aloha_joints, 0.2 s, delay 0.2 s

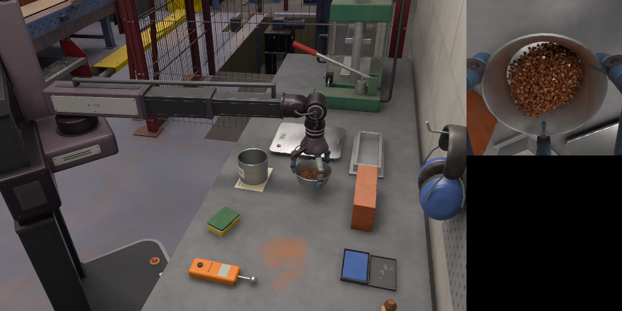R joints 39 202 202 0 -90 -112, 703 -537 82, 0 0 -100, 31 95 0, 110, tips 0 -67 147, 55 29 147, -53 29 147. Torso joints 728. Camera -17 -1459 926, 35 76 -55, 89 -46 -7
[0.688, 0.202, 0.202, 0.001, -1.566, -1.947, 0.77, 0.000, -0.067, 0.147, 0.055, 0.029, 0.147, -0.053, 0.029, 0.147, 0.728]

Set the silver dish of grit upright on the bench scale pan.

[0.589, 0.200, 0.200, 0.003, -1.565, -1.849, 0.67, 0.001, -0.053, 0.149, 0.034, 0.015, 0.146, -0.037, 0.019, 0.147, 0.728]
